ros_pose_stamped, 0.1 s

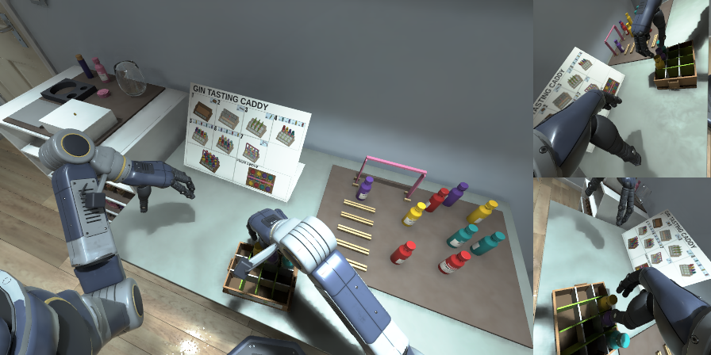R 364 52 140, 1 3 -100, 80 60 3, 31, tips 15 24 125, 24 70 125, 6 70 125, -10 41 66, -22 40 59. L 428 300 183, 0 0 -100, -50 87 0, 96, tips 15 12 123, 21 -106 124, 4 -106 125, -13 -107 122, -28 -104 102. Base. Camera 109 10 711, 63 8 -78, 12 -99 0
right_pose: {position: {x: 0.3644, y: 0.0518, z: 0.1401}, orientation: {x: -0.449, y: -0.894, z: -0.015, w: 0.001}}
right_gripper: {position: 0.0307}
right_thumb: {thumb_x: 0.0150, thumb_y: 0.0239, thumb_z: 0.1246}
right_index: {index_x: 0.0238, index_y: 0.0695, index_z: 0.1253}
right_middle: {middle_x: 0.0063, middle_y: 0.0697, middle_z: 0.1251}
right_ring: {ring_x: -0.0097, ring_y: 0.0406, ring_z: 0.0657}
right_little: {little_x: -0.0216, little_y: 0.0396, little_z: 0.0593}
left_pose: {position: {x: 0.4277, y: 0.2999, z: 0.1828}, orientation: {x: 0.258, y: -0.966, z: 0.000, w: 0.001}}
left_gripper: {position: 0.0960}
left_thumb: {thumb_x: 0.0150, thumb_y: 0.0120, thumb_z: 0.1231}
left_index: {index_x: 0.0211, index_y: -0.1057, index_z: 0.1242}
left_middle: {middle_x: 0.0040, middle_y: -0.1062, middle_z: 0.1253}
left_ring: {ring_x: -0.0125, ring_y: -0.1069, ring_z: 0.1215}
left_little: {little_x: -0.0282, little_y: -0.1044, little_z: 0.1022}
base: {forward: 0.0000, left: 0.0000, turn_left: 0.000}

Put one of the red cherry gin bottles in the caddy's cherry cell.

right_pose: {position: {x: 0.3628, y: 0.0441, z: 0.1408}, orientation: {x: -0.521, y: -0.853, z: -0.009, w: 0.001}}
right_gripper: {position: 0.0323}
right_thumb: {thumb_x: 0.0150, thumb_y: 0.0229, thumb_z: 0.1246}
right_index: {index_x: 0.0238, index_y: 0.0701, index_z: 0.1253}
right_middle: {middle_x: 0.0062, middle_y: 0.0700, middle_z: 0.1251}
right_ring: {ring_x: -0.0097, ring_y: 0.0406, ring_z: 0.0655}
right_little: {little_x: -0.0214, little_y: 0.0396, little_z: 0.0593}
left_pose: {position: {x: 0.4274, y: 0.3000, z: 0.1829}, orientation: {x: 0.258, y: -0.966, z: 0.000, w: 0.001}}
base: {forward: -0.0001, left: 0.0001, turn_left: 0.000}
